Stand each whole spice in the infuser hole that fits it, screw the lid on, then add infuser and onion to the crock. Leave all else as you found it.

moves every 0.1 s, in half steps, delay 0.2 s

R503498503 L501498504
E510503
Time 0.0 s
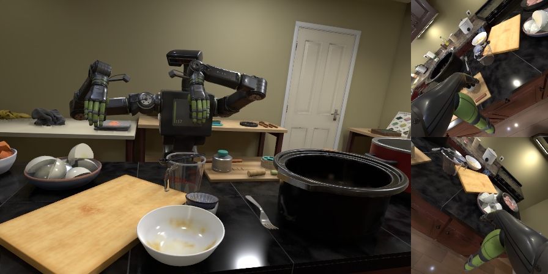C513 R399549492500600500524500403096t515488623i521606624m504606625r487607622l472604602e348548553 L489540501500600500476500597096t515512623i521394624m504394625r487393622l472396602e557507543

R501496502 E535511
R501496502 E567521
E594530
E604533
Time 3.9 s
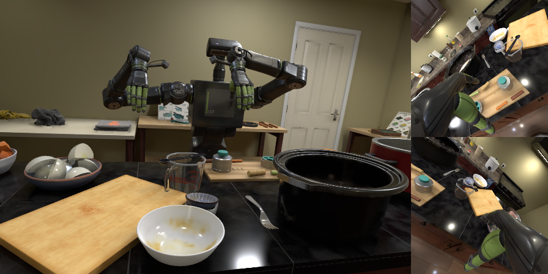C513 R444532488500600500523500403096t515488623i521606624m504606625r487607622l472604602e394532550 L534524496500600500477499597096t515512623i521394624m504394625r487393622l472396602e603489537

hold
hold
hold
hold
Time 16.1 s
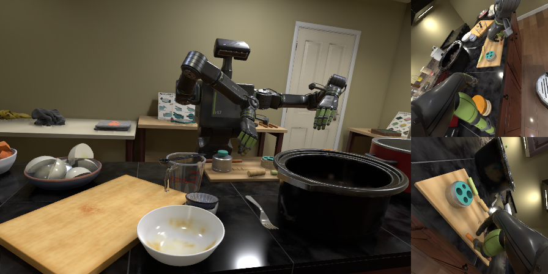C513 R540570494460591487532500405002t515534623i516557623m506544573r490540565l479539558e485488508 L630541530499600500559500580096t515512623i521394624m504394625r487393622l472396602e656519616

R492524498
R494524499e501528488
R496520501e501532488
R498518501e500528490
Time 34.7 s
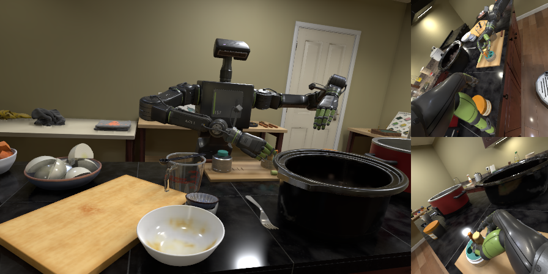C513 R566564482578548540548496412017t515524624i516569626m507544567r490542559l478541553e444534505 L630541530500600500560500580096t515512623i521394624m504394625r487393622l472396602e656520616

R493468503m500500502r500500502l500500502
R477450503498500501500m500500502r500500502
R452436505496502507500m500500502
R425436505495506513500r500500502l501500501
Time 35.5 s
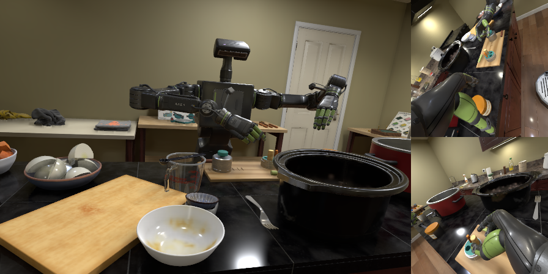C513 R545549483572562532543497410017t515524624i516570625m507544574r490541565l479540559e426521513 L630541530500600500560500580096t515512623i521394624m504394625r487393622l472396602e656519616

R394518504488512536500
R397532503490510537500
R401542504490510533500
R413554503491510529500
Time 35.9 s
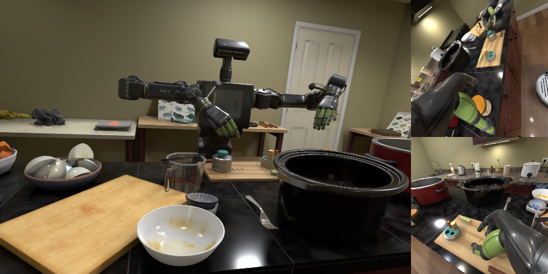C513 R524551483558579520535498406017t515524624i516570625m507544574r490540566l478539559e413517524 L630541530500600500560500580096t515512623i521394624m504394625r487393622l472396602e656519616

R430566502495508523500e474506531
R452564501498504516500
R477548503
R491532502499500504500
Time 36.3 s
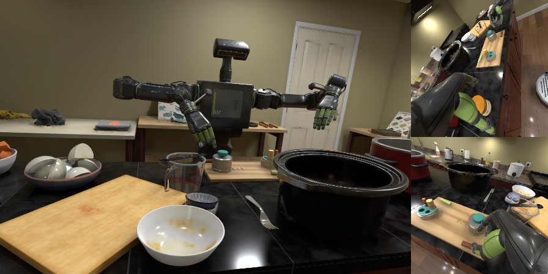C513 R506565483543590512529499404017t515524624i516570625m507544574r490540566l478539560e407519531 L630541530500600500560500580096t515512623i521394624m504394625r487393622l472396602e656519616

R497512503
hold
hold
hold
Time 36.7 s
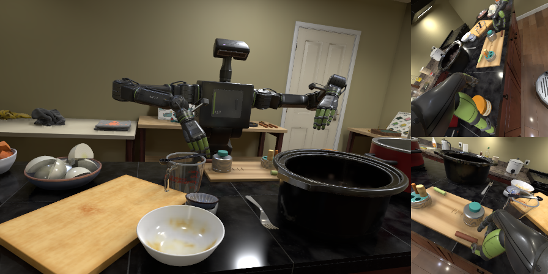C513 R504571483540591512529500404017t515524624i516570625m507544574r490540566l478539560e407520531 L630541529500600500560500580096t515512623i521394624m504394625r487393622l472396602e656519616

hold
hold
R500498500
hold
hold
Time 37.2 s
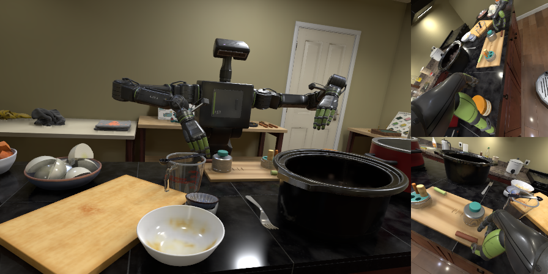C513 R504570483540591512529500404017t515524624i516570625m507544574r490540566l478539560e407520531 L630541530500600500560500580096t515512623i521394624m504394625r487393622l472396602e656519616

hold
R499510504
R501520506
R501522506
R499520504
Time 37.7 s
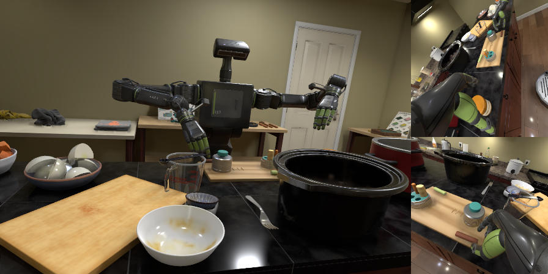C513 R504572483540591512529500404017t515524624i516570625m507544574r490540566l478539560e407521531 L630541530500600500560500580096t515512623i521394624m504394625r487393622l472396602e656519616

R498518501
R498514501
R500508502
hold
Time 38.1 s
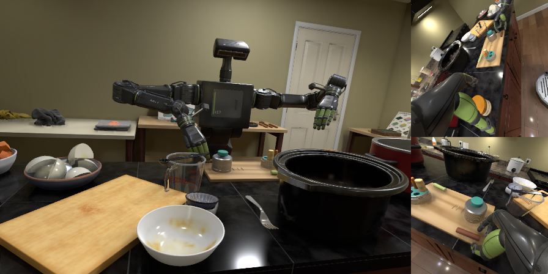C513 R505577483540591512529500404017t515524624i516570625m507544574r490540566l478539560e407522531 L630541530500600500560500580096t515512623i521394624m504394625r487393622l472396602e656519616

R500500502502500500500
Ri499500501
hold
Rt499504500i499496500
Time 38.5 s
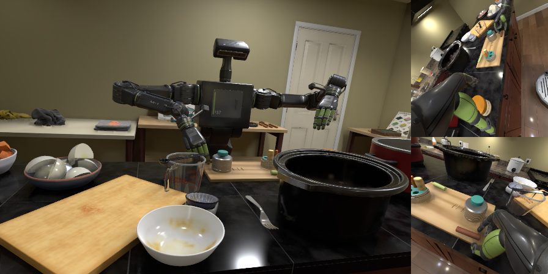C513 R505577483541591512529500404017t515524624i516569625m507544574r490540566l478539560e408522530 L630541530500600500560500580096t515512623i521394624m504394625r487393622l472396602e656519616

Rt500504500i500495500
Ri500494500
R497500503t500503500i501494500
Rt500503501i501493500
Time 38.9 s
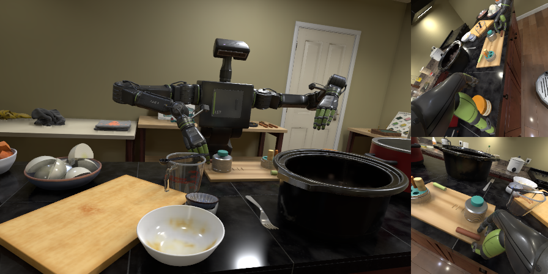C513 R505577483541591512529500404012t515528624i515566626m507544574r490540566l478539560e408522530 L630541529500600500560500580096t515512623i521394624m504394625r487393622l472396602e656519616

Ri501493500
Rt500504500i501493500
Rt500506500i501492500
Rt500504499i500495499
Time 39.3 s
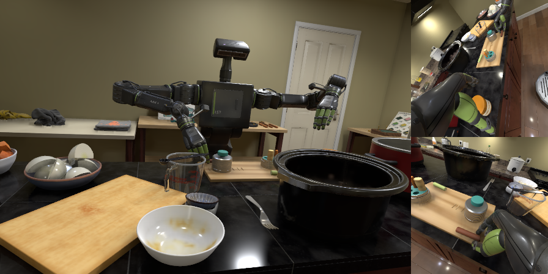C513 R505577483540591512529500404006t515531625i516559626m507544574r490540566l478539560e408522530 L630541530500600500560500580096t515512623i521394624m504394625r487393622l472396602e656519616

Rt500505498i500494497
Rt500509497i501489495m500500498r500500498l500500498
Rt501513496i502487494m500500497r500500497l501500497
Ri502488495m500500497
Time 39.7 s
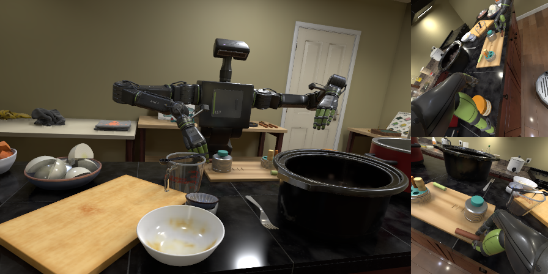C513 R505577483540591513529500404003t515532624i516556626m507544573r490540565l478539558e408522530 L630541530500600500560500580096t515512623i521394624m504394625r487393622l472396602e656519616

Rt502512497i502490497m500500497r500500497l501501497
R498500501t502513496i502489496m500500497r500500497
Rm500500497l500500498
Rm500500497r500500497l500500498
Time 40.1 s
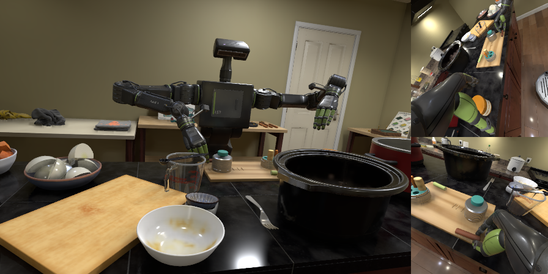C513 R505577483540591513529500404003t515532624i516556626m507544569r490540561l479540555e407522530 L630541530500600500560500580096t515512623i521394624m504394625r487393622l472396602e656519616

Rt501512497m500500497l500500498
hold
Rm500500497r500501498l500501498
hold
R498494501
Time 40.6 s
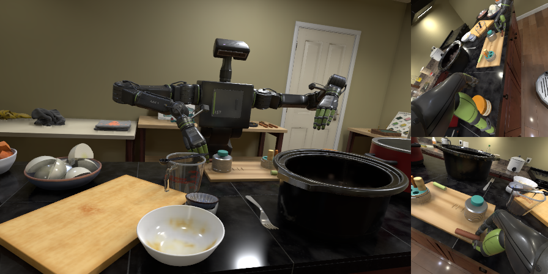C513 R505577483540591513529500404003t515532625i516556626m507544565r490540558l479540553e408522530 L630541530500600500560500580096t515512623i521394624m504394625r487393622l472396602e656519616

R498490501t502512496m500501499r499501499l500501499
R498480501t502511497i501490497
R499476504t502507498i501494498r499502499
R499484504t501506498i501495498m500500501r500501501l500500501
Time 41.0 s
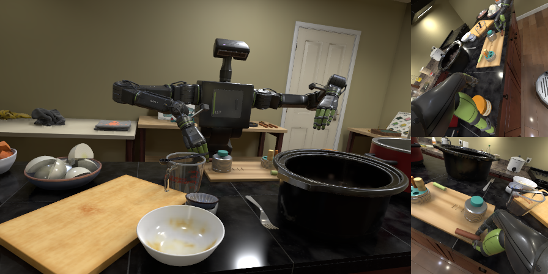C513 R504575483540591513529500404003t515532624i516557626m507545563r490541557l478542551e407522531 L630541529500600500560500580096t515512623i521394624m504394625r487393622l472396602e656519616

Ri501494498m500499502l501499502
Rm500499503r500500502
Rt501506499
R500494502
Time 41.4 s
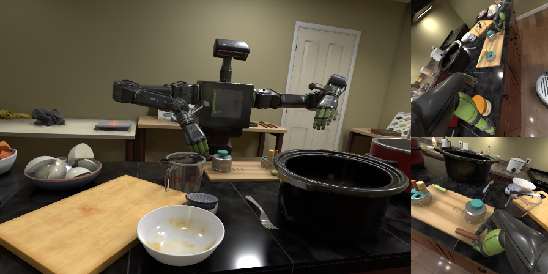C513 R504573484540591513529500404004t515532624i516557626m507544565r490542558l479541553e407521531 L630541530500600500560500580096t515512623i521394624m504394625r487393622l472396602e656519616

R503476503499496504500
R510456502496490509500
R524442503491480521500
R540436505487470532500e547452449
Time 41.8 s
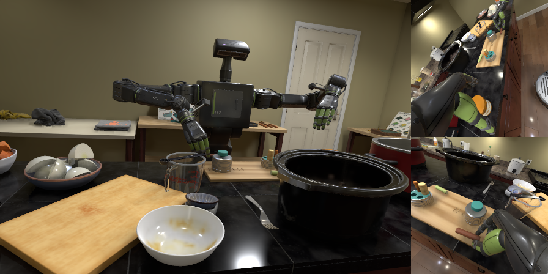C513 R505569484537592513533500405004t515532625i516557626m507544566r490542559l479541553e408520530 L630541530500600500560500580096t515512623i521394624m504394625r487393622l472396602e656519616

R552440508481464537500
R555450509477462538500
R557460511475462537500
R555466513473462535500
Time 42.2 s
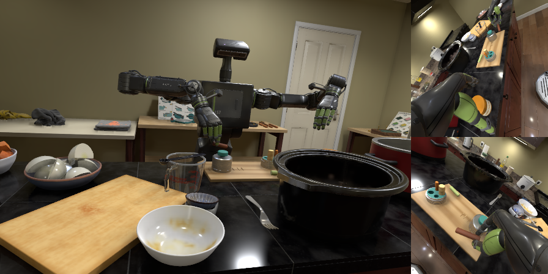C513 R515557484509599505556500417004t515532625i516557626m507544566r490542559l479541553e421509518 L630541529500600500560500580096t515512623i521394624m504394625r487393622l472396602e656519616

R552472514470462530500
R550478514467462527500e569460475
R550482516465462527500e568460481
R552484516464462524500e565466484
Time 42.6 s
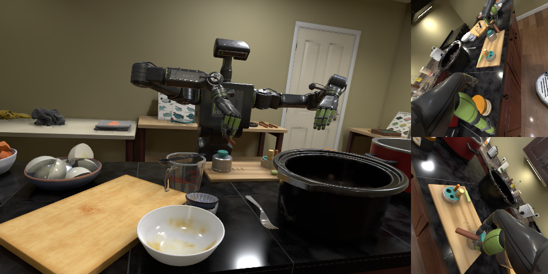C513 R526551486486597482577500437004t515532625i516557626m507544566r490542559l479541553e437500510 L630541530500600500560500580096t515512623i521394624m504394625r487393622l472396602e656519616

R552486516463462520500
R552488516461462518500r500499501l500500501
R550490516460462515500t500508498i501492498
R552492516458460513500t500506498i501493498
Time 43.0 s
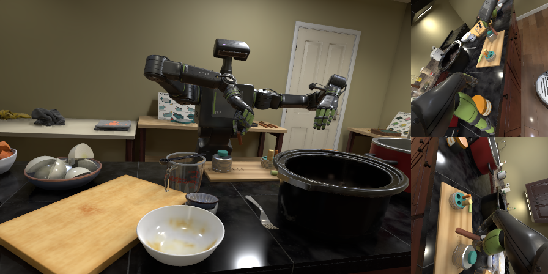C513 R540547488480582446594500465003t515532625i516557626m507544566r490542559l479541553e451493507 L630541530500600500560500580096t515512623i521394624m504394625r487393622l472396602e656520616

R554494515457460509500t500508498i501492498r500501499l500500499
R556496515458462505500t501506498i501493498
R560500514460464503500t501508498i501492497e547506490
R563502512463468502500t501506498i501494497e551508491
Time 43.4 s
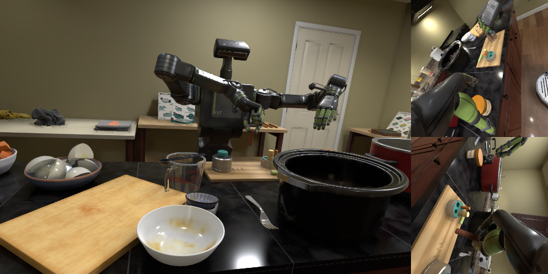C513 R551545490493562422600500491003t515532624i516557626m507544566r490542559l478541553e461493505 L630541530500600500560500580096t515512623i521394624m504394625r487393622l472396602e656520616

R553504510474476498500i501494498l501500501
R537508509484484498500t501508498i501493498l501500500
R517504506492492498500t501507498i501494498m500500499
Rt501506499i501494498
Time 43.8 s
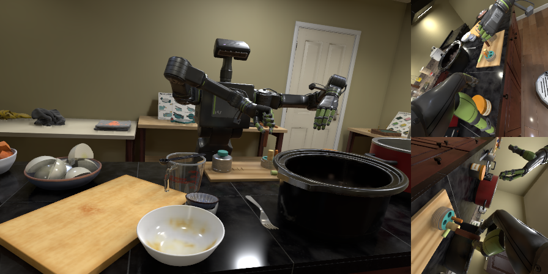C513 R564546491509544411600500510003t515532624i516557626m507544566r490542559l479541553e470496504 L630541530500600500560500580096t515512623i521394624m504394625r487393622l472396602e656520616

Rm499500500r500499500l500500501
hold
Rm500500501r500500501
hold
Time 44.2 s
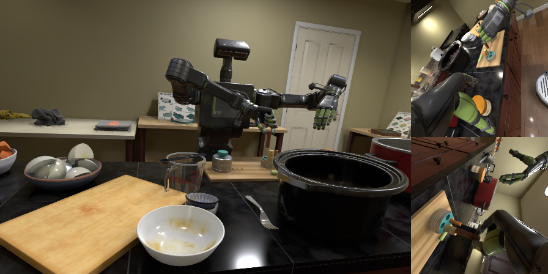C513 R565546492510544411599500511003t515532625i516557626m506544566r490542559l479541554e470496503 L630541530500600500560500580096t515512623i521394624m504394625r487393622l472396602e656520616

R498506500
R496522499498500500500
R496534499
R496538499498500500500
R496530499e513520497
